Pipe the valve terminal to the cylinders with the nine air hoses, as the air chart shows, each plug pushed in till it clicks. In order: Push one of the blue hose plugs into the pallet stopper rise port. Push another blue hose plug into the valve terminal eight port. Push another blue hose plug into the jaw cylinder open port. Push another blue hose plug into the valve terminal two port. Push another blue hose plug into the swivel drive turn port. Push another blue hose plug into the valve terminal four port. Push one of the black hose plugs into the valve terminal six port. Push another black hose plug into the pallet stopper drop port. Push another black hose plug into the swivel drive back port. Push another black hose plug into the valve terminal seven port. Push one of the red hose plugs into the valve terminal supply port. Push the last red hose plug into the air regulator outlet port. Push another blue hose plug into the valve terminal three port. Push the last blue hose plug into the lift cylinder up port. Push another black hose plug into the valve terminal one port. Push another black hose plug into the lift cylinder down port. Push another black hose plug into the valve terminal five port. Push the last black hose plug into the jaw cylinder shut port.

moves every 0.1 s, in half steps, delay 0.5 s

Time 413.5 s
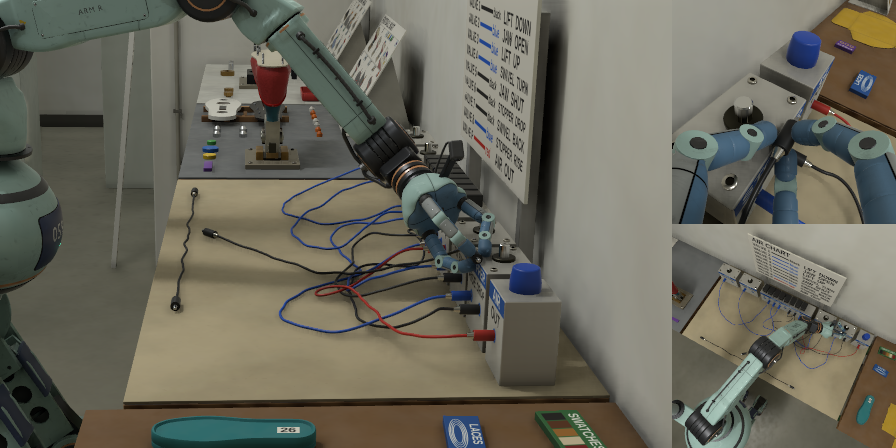C516 R547609609543538418411531467014t500485646i514508645m488508646e456528673

Rt500505497i492497497m507495496
Rt500511494i485493492m514491491
Rt500515492i480489488m519488487
Ri480489487
hold
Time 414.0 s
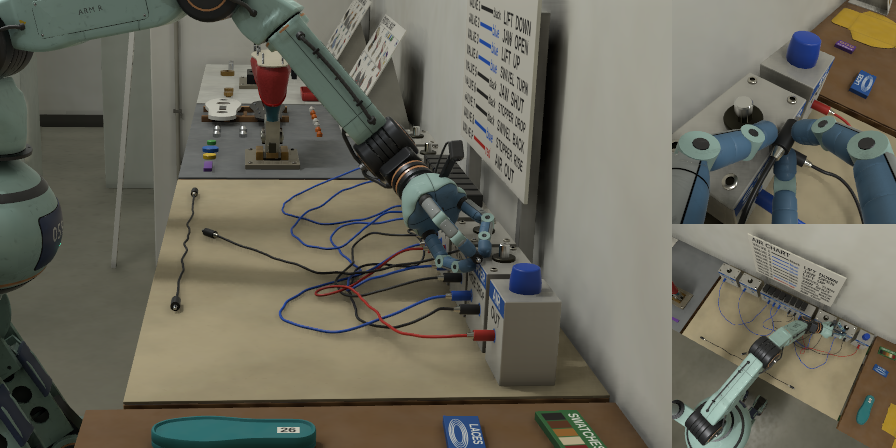C516 R547609609543538418411531467013t500486646i514507646m488508646e456528673

Ri479490487m516489489
hold
hold
R502502501
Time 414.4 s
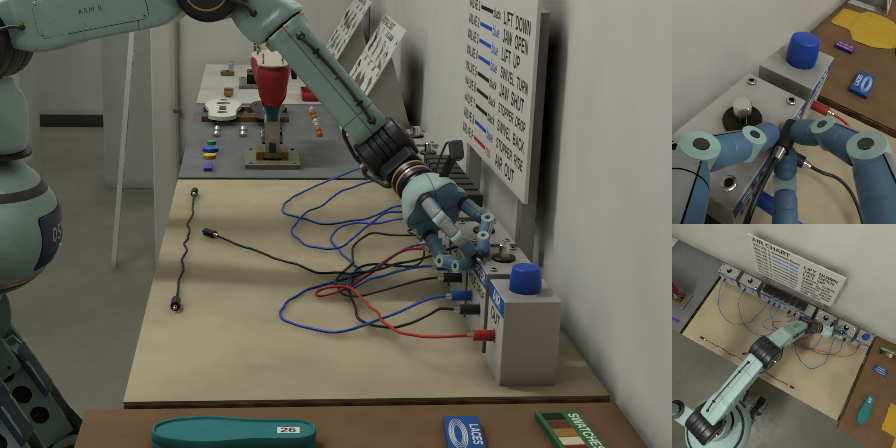C516 R547609609543538418411531467010t500488645i513506645m491507645e456528673

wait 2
R500502500t500517490i474489483m519486485
R500500500t500518490i473488482m520485484
R500498500m521485484
R499498502
